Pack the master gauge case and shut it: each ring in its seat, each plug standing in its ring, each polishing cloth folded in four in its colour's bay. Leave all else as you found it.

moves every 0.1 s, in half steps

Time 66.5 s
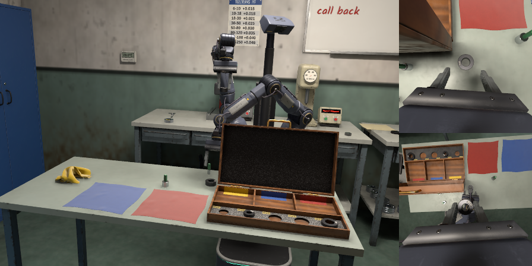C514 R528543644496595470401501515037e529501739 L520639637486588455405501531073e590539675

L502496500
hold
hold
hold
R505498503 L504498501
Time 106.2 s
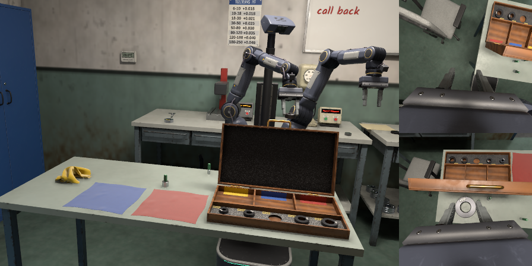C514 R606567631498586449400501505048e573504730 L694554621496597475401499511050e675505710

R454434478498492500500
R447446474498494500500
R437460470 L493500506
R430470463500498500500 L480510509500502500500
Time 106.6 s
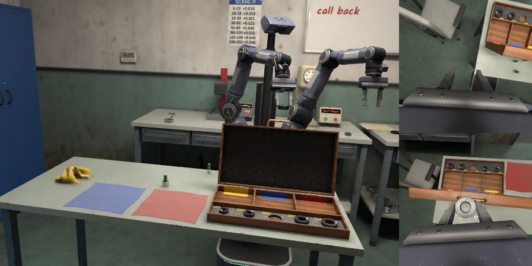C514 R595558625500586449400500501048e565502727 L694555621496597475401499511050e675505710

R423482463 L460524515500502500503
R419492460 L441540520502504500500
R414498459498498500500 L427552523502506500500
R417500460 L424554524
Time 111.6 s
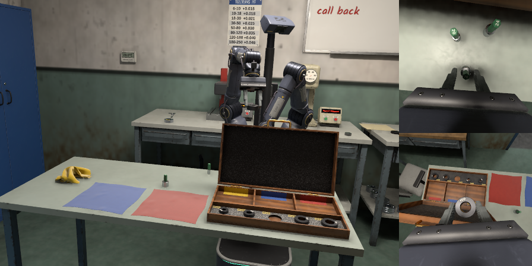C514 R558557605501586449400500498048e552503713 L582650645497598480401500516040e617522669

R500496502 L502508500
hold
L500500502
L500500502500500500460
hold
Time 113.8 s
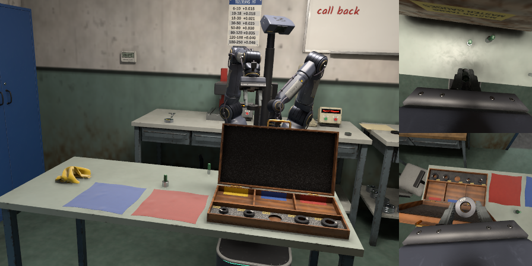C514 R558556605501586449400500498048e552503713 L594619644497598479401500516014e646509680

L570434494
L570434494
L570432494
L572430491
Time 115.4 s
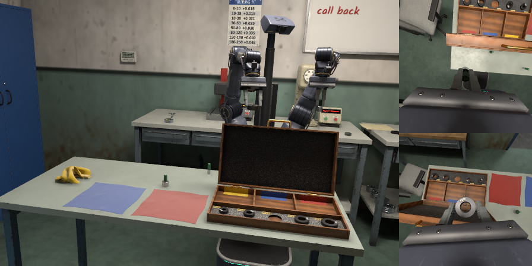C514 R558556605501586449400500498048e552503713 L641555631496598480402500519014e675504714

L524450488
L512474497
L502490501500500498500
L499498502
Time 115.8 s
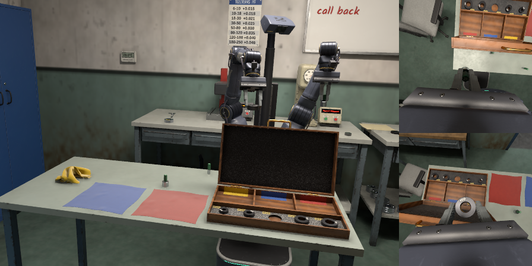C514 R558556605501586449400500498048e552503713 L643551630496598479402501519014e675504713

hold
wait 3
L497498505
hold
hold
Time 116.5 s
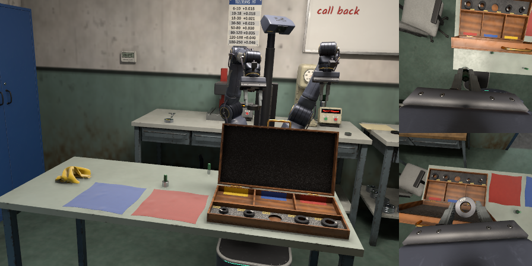C514 R558556605501586449400500498048e552503713 L643551630497598479402501519014e675504713

hold
B503500504
B512500517
L500498500 B524500535
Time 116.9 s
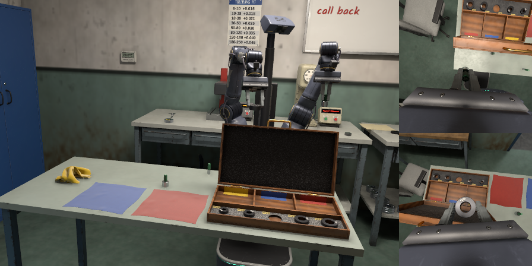C514 R562556601503586448400500495048e552503710 L646550629497598479401501516014e675504713

B535500551
B543500562
B547501568
B546501566
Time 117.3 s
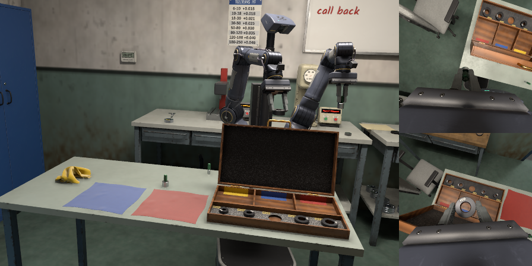C514 R584557578511586450402500478048e556503687 L662551620501598479400501499014e676504709

B541501559
B532500547
B519500528
R496494509498498499500
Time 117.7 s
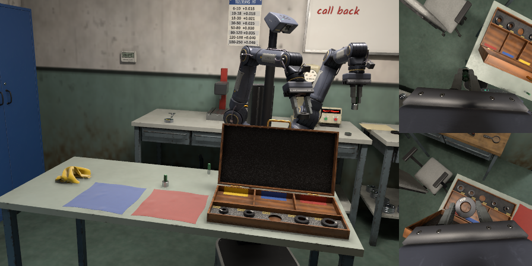C514 R602557567517586452406500467048e561503668 L674551617503598479401500487014e678504707

hold
hold
hold
L499500496
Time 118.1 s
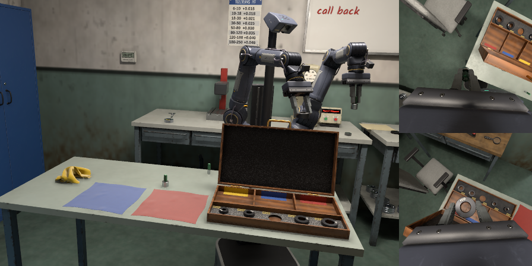C514 R602556567518586451406500466048e561503668 L674551618503598479401501487014e678504707

hold
hold
R481506498500506500500
R462520488500512500500 L499498502
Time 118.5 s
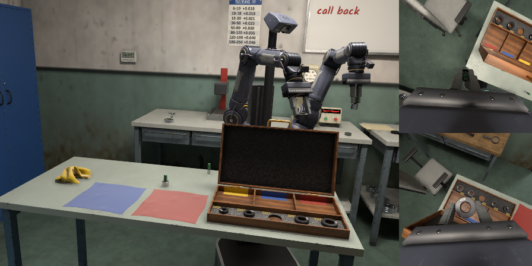C514 R600558566516586451405500469048e561503668 L674551618503598479401501487014e678504707

R441538475500518500500
R425552468500522500500
R420556467500524500500
R423558469500526500500
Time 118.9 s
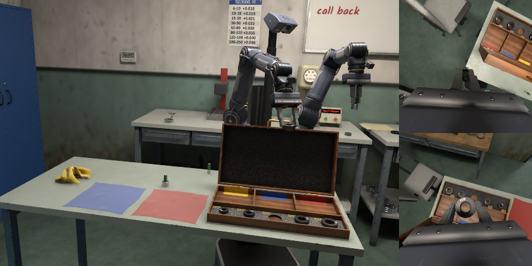C514 R585569560509586449401500484048e560504665 L674551617503598479401501487014e678504707

R433560470500526500500
R444568470498526500500
R460574470
R475580473500506500500
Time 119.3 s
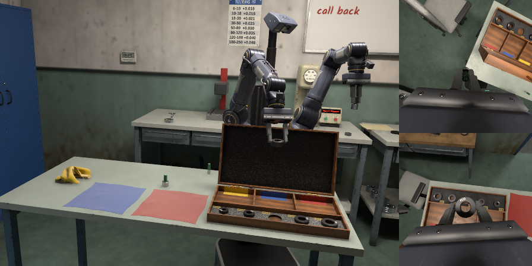C514 R575584553501586448400500498048e564507658 L674551617503598479401501487014e678504707

R486584475
R493588477
R499588478
R501590477
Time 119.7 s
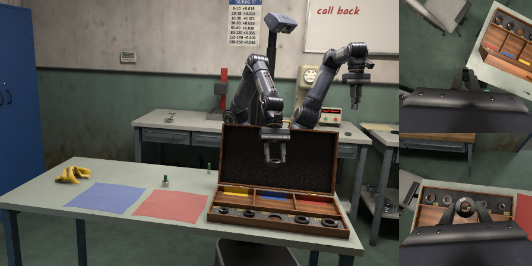C514 R574602547501586449400500498048e566513647 L674551617503598479401501487014e678504707

R501596479
R501596479
R505594478
R507590476
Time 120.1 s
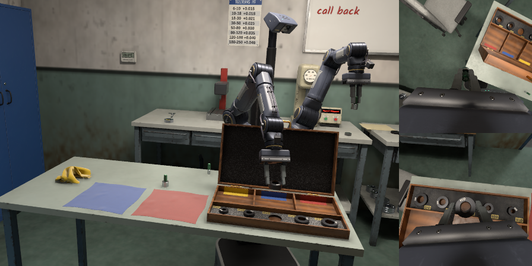C514 R575623542501586449400500498048e569523636 L674551617503598479401501487014e678504707

R506574480
R504550489
R501524498
hold
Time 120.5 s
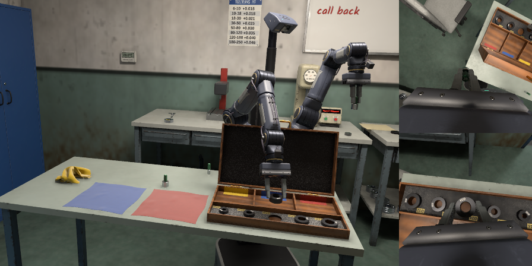C514 R576633539501586449400500498048e571530629 L674551617503598479401501487014e678504707

hold
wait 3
R498496500
hold
hold
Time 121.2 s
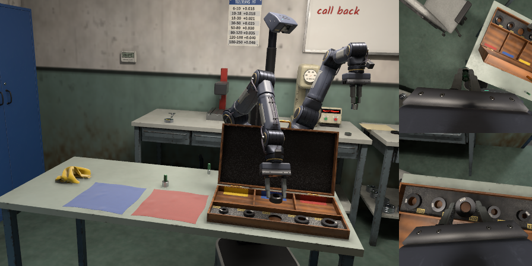C514 R575633539501586449400500498048e571530629 L674551617503598479401501487014e678504707

hold
R500514502
R502532501
R502550501
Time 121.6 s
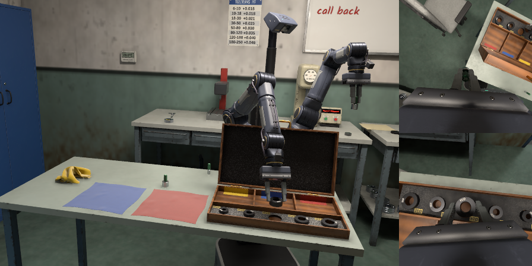C514 R576637539501586449400500498048e572532627 L674551617503598479401501487014e678504707

R502554501498500499500
R502552501
R502540501
R502526501
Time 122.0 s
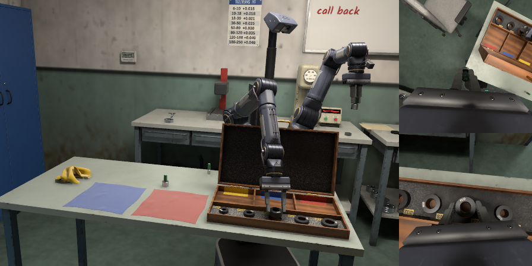C514 R577648539502585448400501498048e573539623 L674551617503598479401501487014e678504707

R500518502
R499508502
hold
hold
R499498504
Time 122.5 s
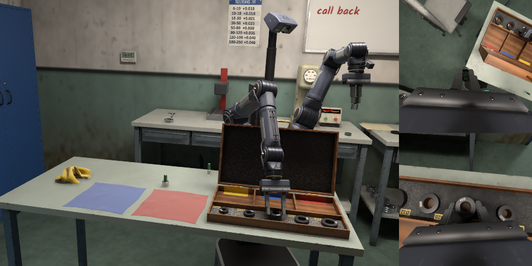C514 R577650539502585448400501498048e573541622 L674551617503598479401501487014e678504707

hold
R499500504
R499500504
hold
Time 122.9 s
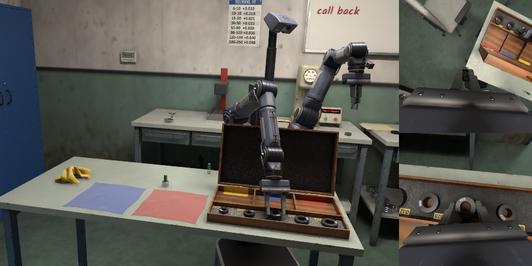C514 R577650540502585448400501498048e573541622 L674551617503598479401501487014e678504707

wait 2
R497498503
R497498505
R499500504
hold
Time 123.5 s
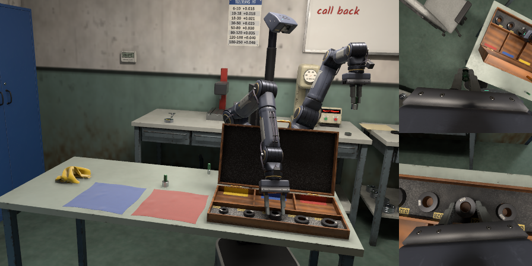C514 R576650540502585448400501498048e573541622 L674551617503598479401501487014e678504707

R499500502
R499500502
R499502502
R499502502
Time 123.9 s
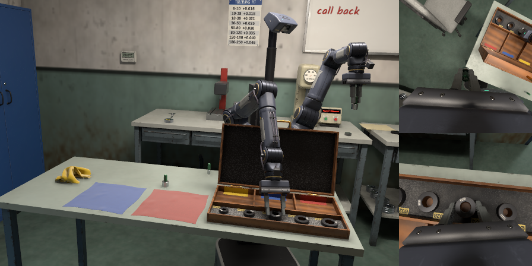C514 R577651540502585448400501498048e573541621 L674551617503598479401501487014e678504707

hold
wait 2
R499498502
R498496500
hold
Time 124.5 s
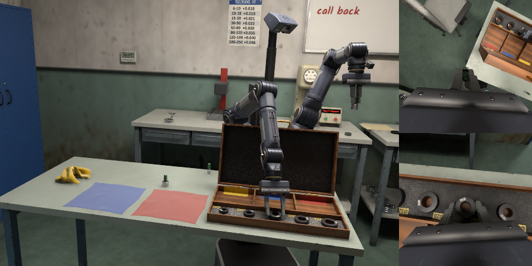C514 R577651540502585448400501498048e573541621 L674551617503598479401501487014e678504707

R498496499
hold
hold
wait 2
R500498500
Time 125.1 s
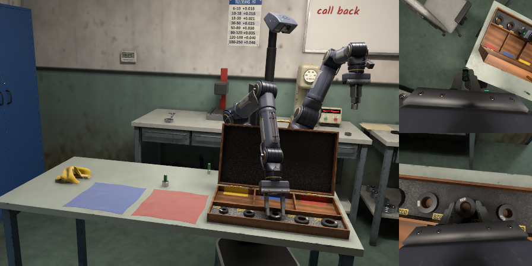C514 R576651539502585448400501498048e573541621 L674551617503598479401501487014e678504707

hold
R498500500
R499500502
R499500502
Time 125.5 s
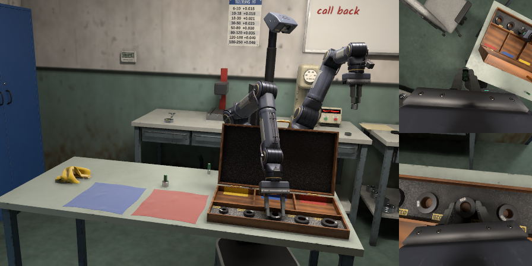C514 R576652539502585448400501498048e573542621 L674551617503598479401501487014e678504707

hold
R498498500
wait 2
R498500500
R498502500500502500516
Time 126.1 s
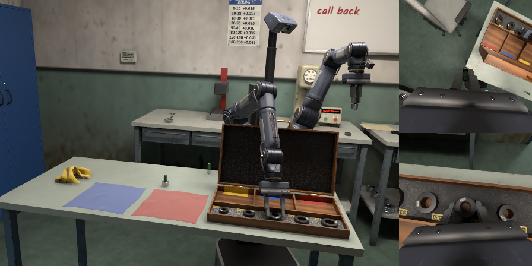C514 R576652539502585448400501498048e573542621 L674551617503598479401501487014e678504707

hold
R500498500500500500500
hold
R499500502
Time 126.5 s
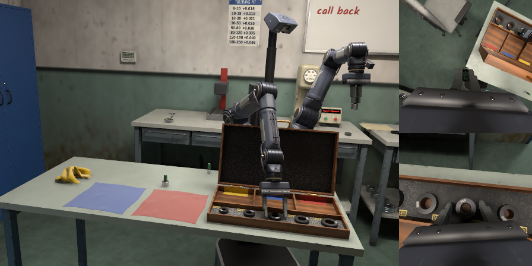C514 R576652539501586448400501498064e573542621 L674551617503598479401501487014e678504707

hold
hold
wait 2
R499484502
R499468502
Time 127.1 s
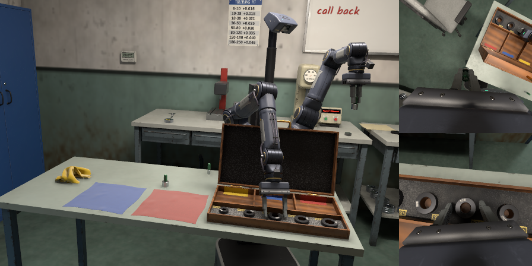C514 R576651539501586448400501498064e573542621 L674551617503598479401501487014e678504707

R500450502
R501436504
R500420508
R501414514502500500500
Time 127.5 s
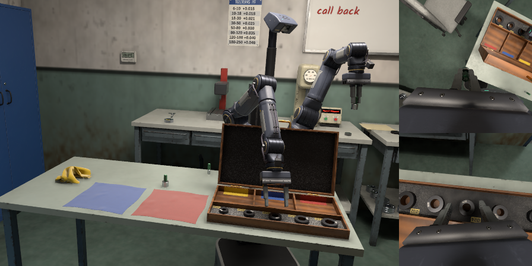C514 R577639540502586448400501498064e572534626 L674551617503598479401501487014e678504707

R503416520504500501500e501452541
R503420522506498501500e501456541
R504418526506498501500
R503416528508498500500
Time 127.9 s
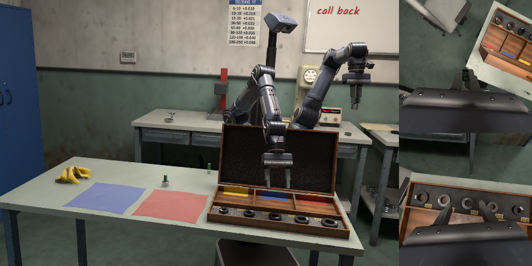C514 R577622544502587451400501497064e572524635 L674551617503598479401501487014e678504707

R503410528508498500500
R503410528506498501500
R503408528506500501500
R503412528508500500500
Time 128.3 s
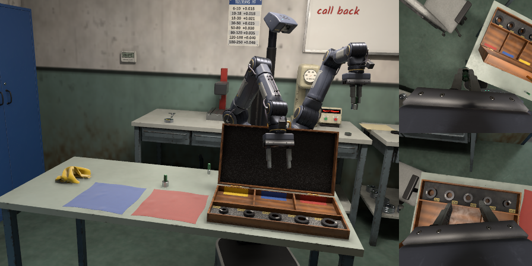C514 R578604550502590456400501496064e569515645 L674551617503598479401501487014e678504707

R502410526508498500500
R505414530506498501500
R504418536507498503500
R504424542507498503493
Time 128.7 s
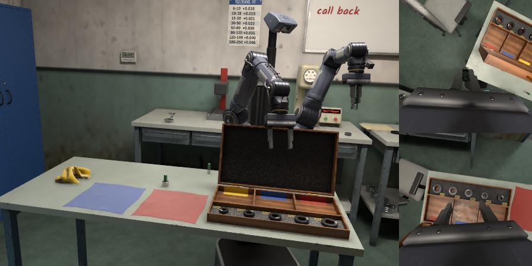C514 R579586556502592461400500495064e565510653 L674551617503598479401501487014e678504707

R508422550506498501500
R509428557506496501486
R511432565506494501500
R511438571506494501480
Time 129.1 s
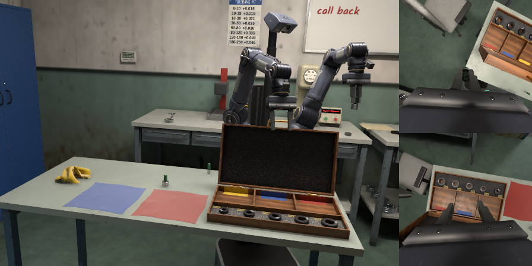C514 R581571567503593464400500492050e561505663 L674551617503598479401501487014e678504707

R512444575506494501500
R514448575506496501496e477486551
R511456563506496501500
R509470545
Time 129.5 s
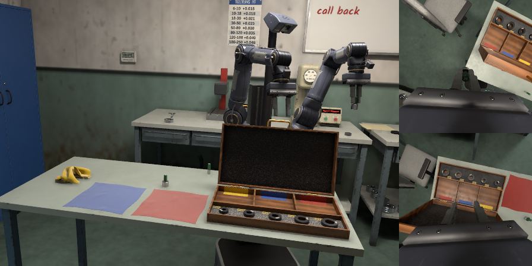C514 R584560581504595468401500489039e555501673 L674551618503598479401501487014e678505707

R504484524502498500500
hold
hold
hold
B500500499
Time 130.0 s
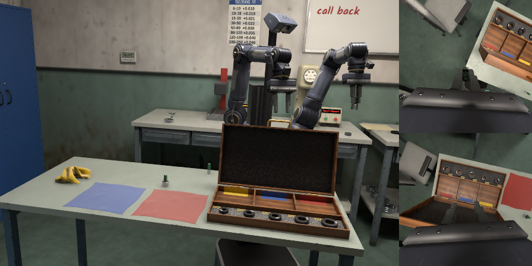C514 R585558584504595469401500488039e553501675 L674551617503598479401501487014e678504707

B501499490
B503497475
L496498501 B506495457
B507493442
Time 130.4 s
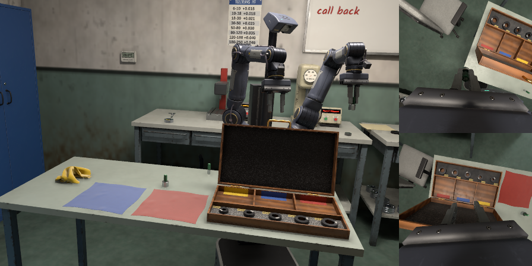C514 R576558584502595469400500494039e550501676 L667551612502598479400500494014e677504700

B508492434
B508492432
B508492436
B506493448
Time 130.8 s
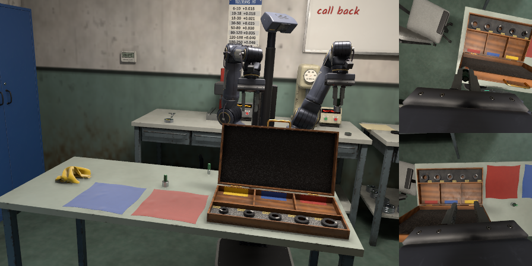C514 R549558587496595469401500513039e542501682 L644551596498598479401501513014e670504682

B504495463
B502498481
hold
hold
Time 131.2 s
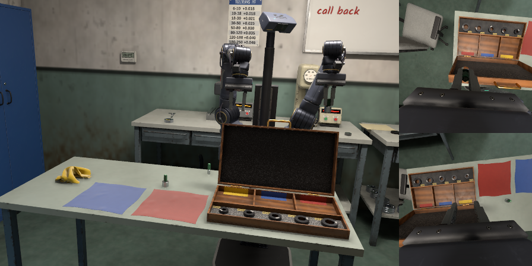C514 R539558589494595469402500520039e538501685 L635551592497598479402501520014e667504676

R500498502
hold
hold
hold
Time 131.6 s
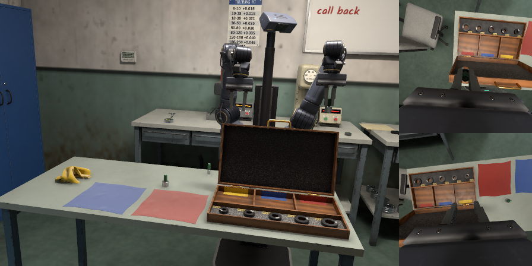C514 R539558589494595470402500520039e539501685 L635551592497598479402501519014e667504676

L491502488
L480508468
L468514444
L462518427
